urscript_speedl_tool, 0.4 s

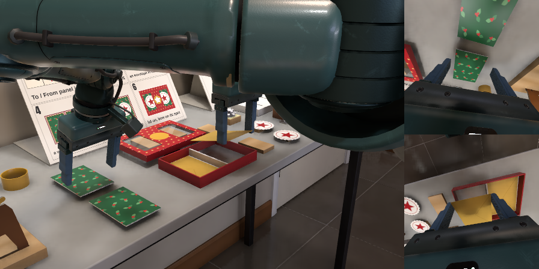R 71 324 821, -1 100 -1, -70 -1 -72, 81. L -214 346 696, -20 96 18, -66 0 -75, 88. Base. Camera 398, 0 37 93, 100 1 0

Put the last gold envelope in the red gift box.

speedl(in_tool([0.001, -0.001, 0.006, 0.00, 0.00, 0.00]), a=5) # right
rq_move(76) # right
speedl(in_tool([0.001, 0.001, 0.004, 0.00, 0.00, 0.00]), a=5) # left
rq_move(51) # left
set_base([0.000, 0.000, 0.000])
